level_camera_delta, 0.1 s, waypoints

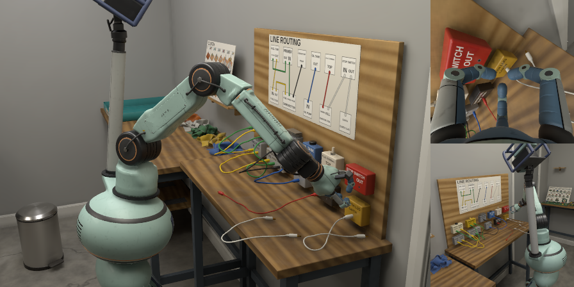R 389 580 1292, 71 64 30, -59 77 -24, 23, tips 0 -20 133, 17 9 132, -17 10 132. Base. Camera 714, -1 29 96, 100 2 0

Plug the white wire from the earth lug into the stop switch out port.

R491522488496509510502t500500499i501501500m499501500 B500500500
